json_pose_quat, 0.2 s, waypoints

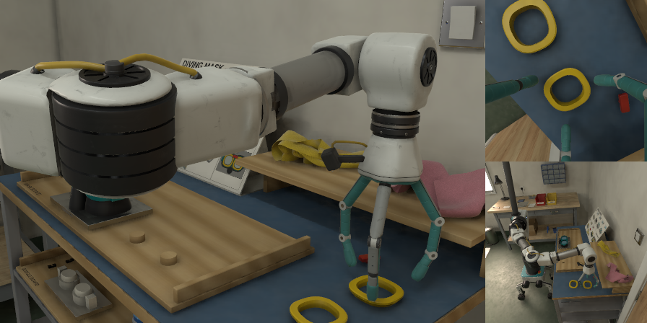R 634 -559 34, 0 0 -100, 90 43 0, 91, tips 0 -52 200, 45 26 200, -45 26 200. Base. Camera 89 -921 380, 60 75 -28, 78 -63 1
{"arm": {"position": [0.634, -0.559, 0.034], "rotation": [0.000, -0.532, -0.847, 0.000], "gripper": 0.091, "thumb": [0.000, -0.052, 0.200], "index": [0.045, 0.026, 0.200], "middle": [-0.045, 0.026, 0.200]}, "base": [0.000, 0.000, 0.000]}

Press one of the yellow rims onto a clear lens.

{"arm": {"position": [0.634, -0.559, 0.030], "rotation": [-0.001, -0.534, -0.845, -0.002], "gripper": 0.078, "thumb": [0.000, -0.048, 0.199], "index": [0.040, 0.023, 0.199], "middle": [-0.040, 0.023, 0.199]}}
